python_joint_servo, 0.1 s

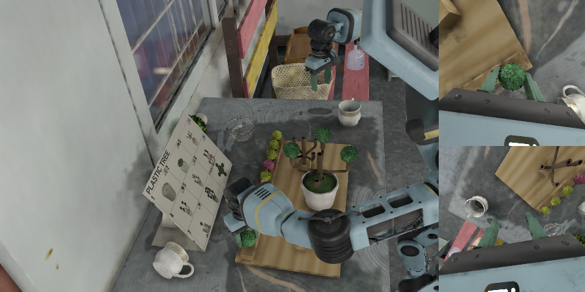R joints 126 64 -86 113 -81 100 -92, 450 -326 271, 0 0 -100, 61 79 0, 56. L joints 106 33 -91 69 84 -80 -9, 616 253 73, 0 0 -100, 71 70 0, 50. Torso joints 408. Base. Camera 315 1057 1164, 30 -71 -63, -95 -27 -14
right.servo_j([2.206, 1.120, -1.503, 1.975, -1.412, 1.742, -1.614])
right.gripper.move(0.056)
left.servo_j([1.846, 0.575, -1.584, 1.196, 1.467, -1.405, -0.162])
left.gripper.move(0.050)
torso.move(0.408)
base.move(0.000, 0.000, 0.000)

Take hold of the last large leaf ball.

left.servo_j([1.884, 0.595, -1.563, 1.251, 1.478, -1.458, -0.130])
left.gripper.move(0.039)
